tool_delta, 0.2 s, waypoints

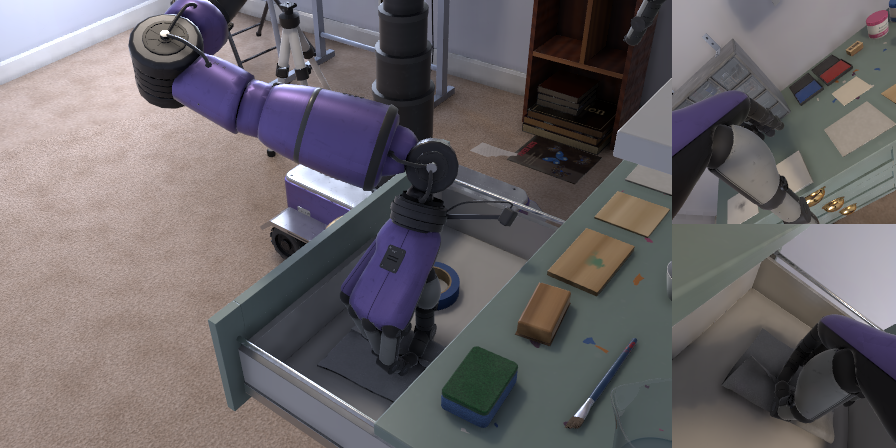R 67 972 879, 12 99 3, -65 10 -76, 0, tips 29 70 196, 32 91 198, 12 79 110, -18 75 98, -39 73 89. L 601 624 1285, 0 100 0, -76 0 65, 168, tips 26 19 216, 37 -182 218, 7 -183 219, -22 -184 213, -49 -181 180. Camera 979, -4 61 79, 100 6 0

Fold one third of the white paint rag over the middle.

R501489503502499500501t503521490i504479488m500500500r500500500l501500500 L501500500500500500500
